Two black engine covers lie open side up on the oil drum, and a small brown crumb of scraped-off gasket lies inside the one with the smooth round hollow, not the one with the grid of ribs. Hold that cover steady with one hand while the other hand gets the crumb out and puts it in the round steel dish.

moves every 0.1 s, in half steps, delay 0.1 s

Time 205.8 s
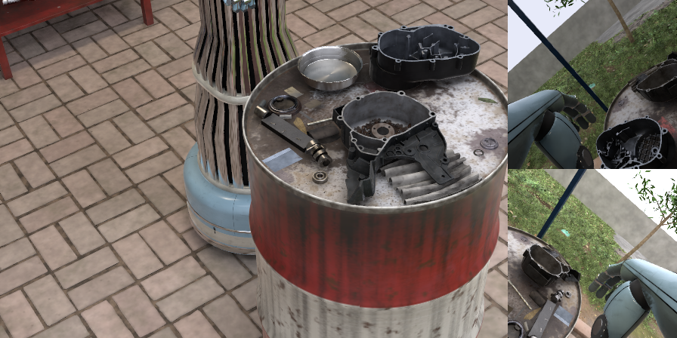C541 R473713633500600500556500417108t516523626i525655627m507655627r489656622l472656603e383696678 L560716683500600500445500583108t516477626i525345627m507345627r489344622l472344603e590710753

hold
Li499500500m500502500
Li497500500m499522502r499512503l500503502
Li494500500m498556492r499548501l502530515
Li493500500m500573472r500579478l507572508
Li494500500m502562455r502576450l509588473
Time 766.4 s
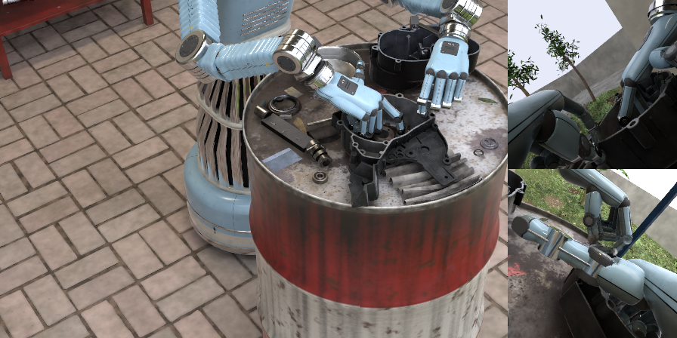C541 R541779594496599512593508465055t624538540i525655627m506562579r491558564l480558556e454759642 L571767592483595474526529592000t519423626i524406625m507431582r491437572l479439563e568754705

Ri500501500
R497498503i500501501
hold
hold
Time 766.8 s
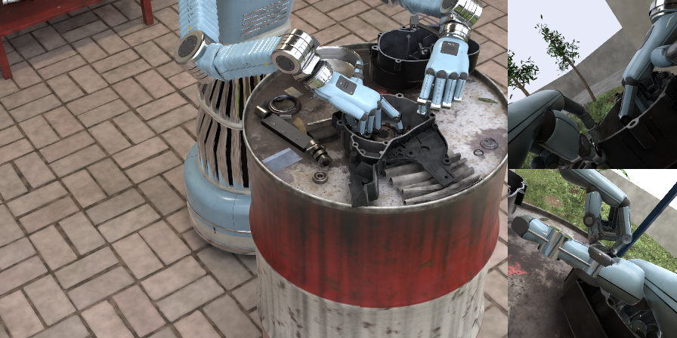C541 R541778594496599512593508465056t624537540i525656627m506562579r491558564l480558556e453759642 L571767592483595474526529592000t519423626i524406625m507431582r491437572l479439563e568754705

R500496500i500498500
R501490499i500497500
R506472500500506506500i500498500
R510454499502512511500i500501500
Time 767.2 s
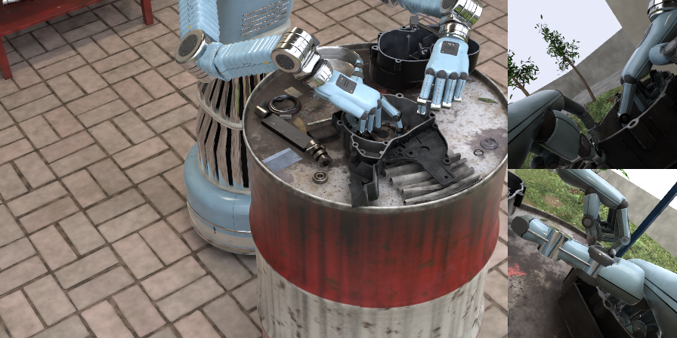C541 R541776594495599512593509463055t624537540i525654627m506562579r491558564l480558556e455757642 L571767592483595474526529592000t519423626i524406625m507431582r491437572l479439563e568754705

R513450499504518513500
R514458504505520514500
R512462505505522514500
R513460502504522513500
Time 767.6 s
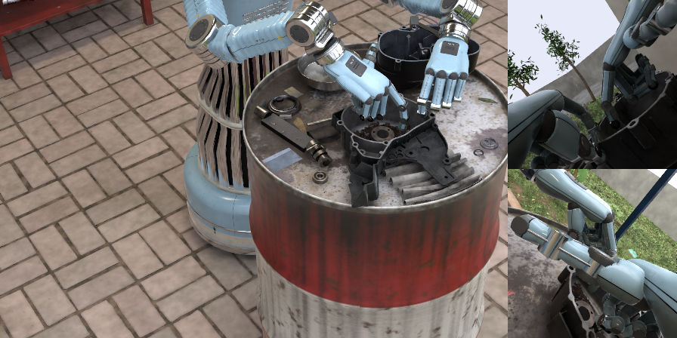C541 R543766594487598517585520451056t624537540i525655627m506562579r491558564l480558556e463747642 L572767592483595474526529592000t519423626i524406625m507431582r491437572l479439563e568754705

R514456501504520513500
R514450501504520513500
R511452501504518510500
R508460500501514507500
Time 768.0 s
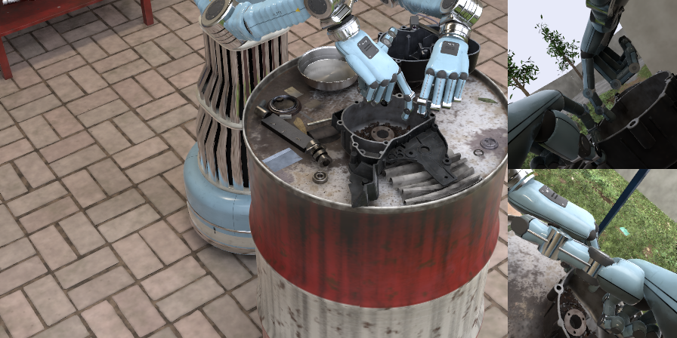C541 R546756594481595523574529439056t624537540i525655627m506562579r491558564l480558556e473735645 L571767592483595474526529592000t519423626i524406625m507431582r491437572l479439563e568754705

R506476500
hold
R500500500500500500500
hold
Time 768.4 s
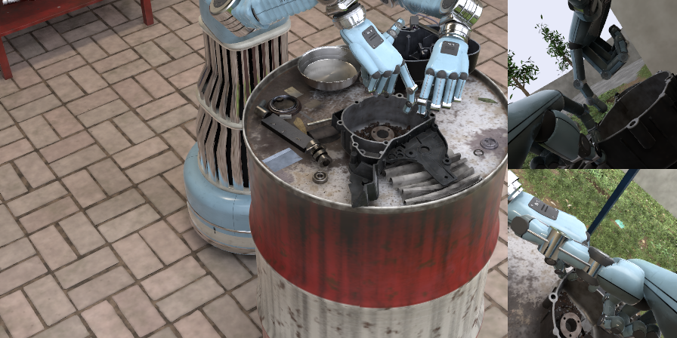C541 R546753594480595524572531437056t624537540i525655627m506562579r491558564l480558556e475732646 L571767592483595474526529592000t519423626i524406625m507431582r491437572l479439563e568754705

hold
hold
R501496499505500506500
R503490494511500512500
R506488497511498512500
